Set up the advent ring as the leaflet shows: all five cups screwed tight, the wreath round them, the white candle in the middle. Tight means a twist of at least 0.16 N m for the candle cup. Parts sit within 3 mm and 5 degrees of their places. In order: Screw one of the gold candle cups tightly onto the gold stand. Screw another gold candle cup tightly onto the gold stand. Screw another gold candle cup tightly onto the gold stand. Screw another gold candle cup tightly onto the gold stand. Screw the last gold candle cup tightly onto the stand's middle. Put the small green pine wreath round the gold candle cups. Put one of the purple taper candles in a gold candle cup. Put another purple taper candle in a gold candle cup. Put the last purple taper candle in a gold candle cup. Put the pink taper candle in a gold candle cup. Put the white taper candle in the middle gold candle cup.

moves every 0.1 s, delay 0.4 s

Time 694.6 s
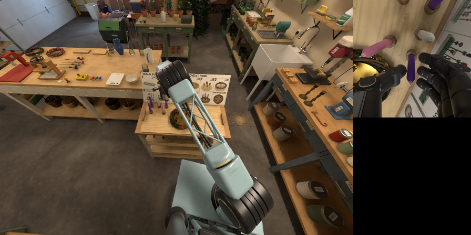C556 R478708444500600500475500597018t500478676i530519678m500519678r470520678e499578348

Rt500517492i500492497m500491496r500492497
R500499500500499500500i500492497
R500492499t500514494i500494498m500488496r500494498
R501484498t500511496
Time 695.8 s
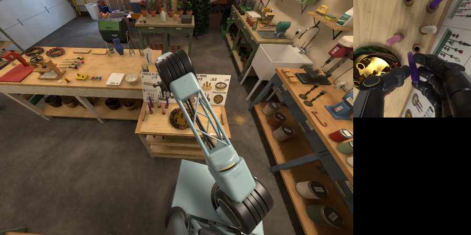C556 R483693437500600500482500598011t500486674i530510675m500520678r470511675e502565342

R540482457499515499500t500499500i500503501m500494498r500503501e514465471
R540482458499515500500e514467471
R538485459499514500500t500499500i500502501m500495498r500502501
R537490461499514499500i500502501
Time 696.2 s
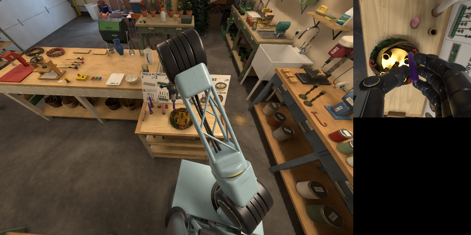C556 R499685420500600500502500600012t500484675i530512676m500519679r470513676e506547330

R532502468499512499500t500502499i500501500m500495498
R524514475499509499500t500503499
R514524486t500504499i500499500r500499500
R506526494
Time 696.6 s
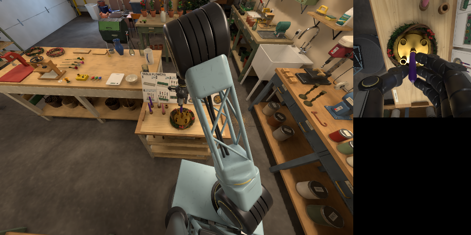C556 R515678403499600501523500597013t500482675i530514677m500518678r470515677e512533318

R502519499t500504499
R500509500500501500500m500495499
Rt500503499
R500500500t500502500
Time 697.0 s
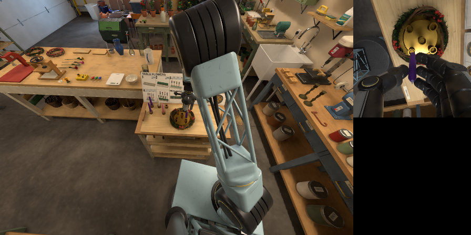C556 R524685394500600500533500594013t500482675i530514677m500518678r470515678e515529315

Rt500501500i500501500m500495498r500501500
R501500500m500496499
Rt500501500
Ri500501500m500497499r500501500
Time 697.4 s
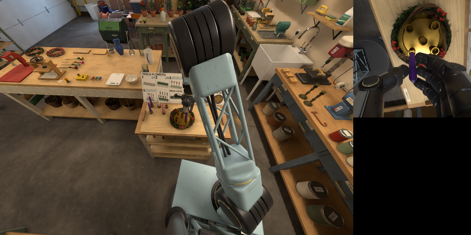C556 R524688394500600500534500594013t500482675i530514677m500518679r470515678e515532318

R500500499m500497499
R499500497t500501499
R499501497
R499504498r500501500
